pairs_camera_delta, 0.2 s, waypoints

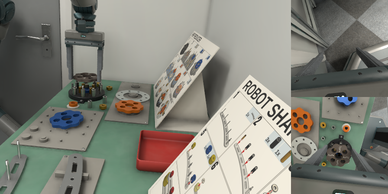R -223 -74 960, -8 94 34, -100 -9 2, 93. L -464 460 1304, 36 91 21, -25 31 -92, 128. Camera 1218, 8 -93 -35

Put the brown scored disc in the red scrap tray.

R: position x=+14 y=+12 z=-52 rotation rx=+0.0 ry=+0.0 rz=+0.1 grip=-10 | L: position x=+0 y=+0 z=+0 rotation rx=+0.1 ry=+0.0 rz=+0.0
